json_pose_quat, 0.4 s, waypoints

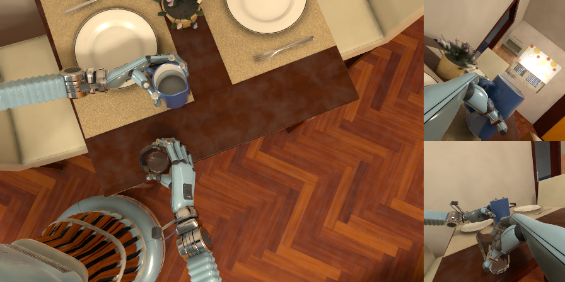R 414 -130 61, -6 79 -61, 98 17 12, 69, tips 16 45 129, 25 132 127, 7 130 127, -11 126 122, -28 129 106. L 607 -88 98, -32 -93 -18, -94 33 -4, 90, tips 16 -38 128, 24 -143 128, 6 -144 127, -12 -143 122, -28 -142 106. Camera 399 -297 1148, 12 5 -99, 40 -92 0
{"right": {"position": [0.414, -0.130, 0.061], "rotation": [0.299, -0.557, -0.704, -0.324], "gripper": 0.069, "thumb": [0.016, 0.045, 0.129], "index": [0.025, 0.132, 0.127], "middle": [0.007, 0.130, 0.127], "ring": [-0.011, 0.126, 0.122], "little": [-0.028, 0.129, 0.106]}, "left": {"position": [0.607, -0.088, 0.098], "rotation": [0.513, 0.433, -0.635, 0.382], "gripper": 0.090, "thumb": [0.016, -0.038, 0.128], "index": [0.024, -0.143, 0.128], "middle": [0.006, -0.144, 0.127], "ring": [-0.012, -0.143, 0.122], "little": [-0.028, -0.142, 0.106]}}

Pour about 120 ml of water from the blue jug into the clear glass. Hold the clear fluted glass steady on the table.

{"right": {"position": [0.414, -0.130, 0.060], "gripper": 0.054, "thumb": [0.016, 0.057, 0.129], "index": [0.024, 0.116, 0.127], "middle": [0.006, 0.122, 0.127]}, "left": {"position": [0.549, -0.034, 0.102], "rotation": [0.530, 0.392, -0.676, 0.330], "gripper": 0.075, "thumb": [0.017, -0.055, 0.129], "index": [0.024, -0.126, 0.130], "middle": [0.007, -0.135, 0.128], "ring": [-0.011, -0.138, 0.123]}}
